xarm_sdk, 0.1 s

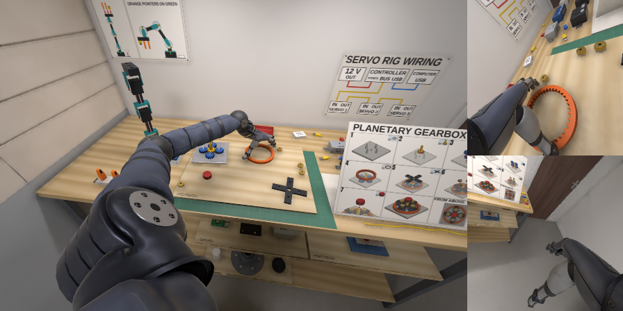R 388 -434 268, 0 0 -100, 100 0 0, 96, tips 15 -12 123, 21 106 124, 4 106 125, -13 107 122, -28 104 102. L 596 508 15, 1 0 -100, -100 9 -1, 96, tips 15 37 106, 22 -129 107, 4 -130 108, -13 -131 104, -31 -125 83. Base. Head 52 40. Camera 103 67 546, 47 60 -64, 79 -62 0
right.set_servo_cartesian([388.4, -434.0, 268.1, -180.0, 0.0, 90.0])
right.set_gripper_position(850)
right.move_thumb(14.9, -12.0, 123.1)
right.move_index(21.1, 105.6, 124.2)
right.move_middle(3.9, 106.2, 125.3)
right.move_ring(-12.5, 106.7, 121.6)
right.move_little(-28.2, 104.4, 102.2)
left.set_servo_cartesian([596.0, 508.0, 14.7, -179.2, -0.1, -95.3])
left.set_gripper_position(850)
left.move_thumb(14.9, 36.7, 106.4)
left.move_index(21.5, -129.2, 107.1)
left.move_middle(3.6, -130.0, 108.1)
left.move_ring(-12.7, -130.6, 104.3)
left.move_little(-30.7, -124.8, 83.3)
base.move(0.0, 0.0, 0.0)
head.move(51.9, 39.9)

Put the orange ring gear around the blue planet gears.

right.set_servo_cartesian([388.1, -434.0, 268.0, -180.0, 0.0, 90.0])
left.set_servo_cartesian([597.1, 507.4, 13.6, -178.5, 0.0, -95.3])
left.move_thumb(14.9, 36.8, 106.3)
left.move_index(21.5, -129.3, 107.0)
left.move_middle(3.6, -130.1, 108.1)
left.move_ring(-12.4, -131.2, 104.8)
left.move_little(-30.6, -124.9, 83.2)
